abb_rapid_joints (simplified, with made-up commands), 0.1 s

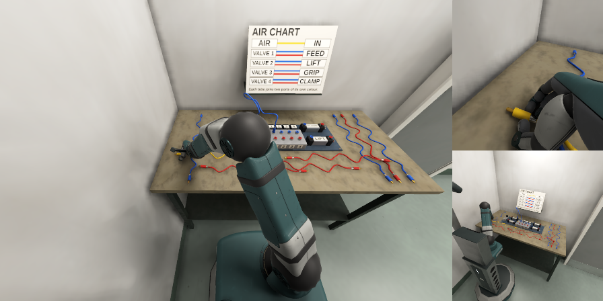R joints -38 34 108 -10 48, 540 414 847, -2 55 -83, 100 2 -1, 6, tips 17 29 106, 18 57 108, 6 43 74. Torso joints 524. Base. Head 0 49. Camera 18 172 1473, 66 0 -75, -1 -100 0
MoveAbsJ [-37.6,33.6,108.3,-9.9,48.4], v10, fine, tool0;
g_MoveTo 6.1;
Set_thumb [17.2,29.0,105.8];
Set_index [18.5,56.9,107.5];
Set_middle [6.3,43.3,74.3];
Set_torso [523.9];
Set_base [0.0,0.0,0.0];
Set_head [-0.4,48.6];

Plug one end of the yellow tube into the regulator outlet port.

MoveAbsJ [-37.7,33.7,108.4,-10.1,48.4], v10, fine, tool0;
g_MoveTo 5.1;
Set_thumb [16.9,28.2,106.1];
Set_index [18.6,52.4,108.1];
Set_middle [6.3,43.4,73.9];
Set_head [-0.5,48.6];
